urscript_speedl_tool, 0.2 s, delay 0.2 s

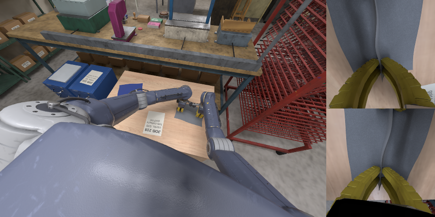R 300 833 454, 0 100 0, 36 0 93, 1. L 155 840 514, 0 100 0, -36 0 -93, 2. Camera 1470, 0 85 53, 100 0 0

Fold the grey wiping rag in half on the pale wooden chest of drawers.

speedl(in_tool([0.000, 0.000, 0.000, 0.00, 0.00, 0.00]), a=5) # right
rq_move(253) # right
speedl(in_tool([-0.003, 0.001, -0.009, 0.00, 0.00, 0.00]), a=5) # left
rq_move(253) # left
